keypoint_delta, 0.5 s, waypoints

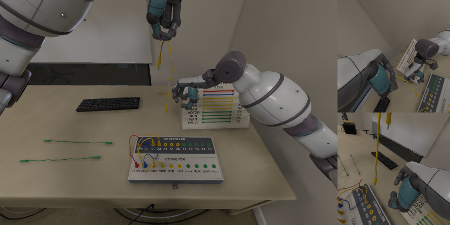R 51 379 426, -30 93 -21, -56 0 83, 12, tips 25 35 133, 26 82 135, 9 55 93. L -8 111 419, 1 100 0, -57 0 -82, 0, tips 24 -48 134, 28 -65 135, 9 -56 79. Base. Head 0 45. Camera 629, 0 71 71, 100 0 0

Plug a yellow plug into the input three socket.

R500500499498501506503500499t500499500i500500499m500500500 L500500500500500500500500501t501496498i501503498m500500499 B501500500
